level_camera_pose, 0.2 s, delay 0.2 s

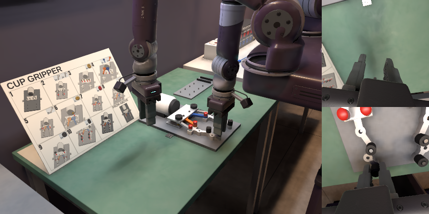R 186 517 802, 0 100 0, 61 0 80, 17. L -53 440 756, 0 100 0, 50 0 -87, 37. Base. Camera 571, -1 47 88, 100 2 0
R546629451500600500561500580017 L487610439500600500550500413037 B500500500

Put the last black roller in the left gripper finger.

R546632451499600500561501580028
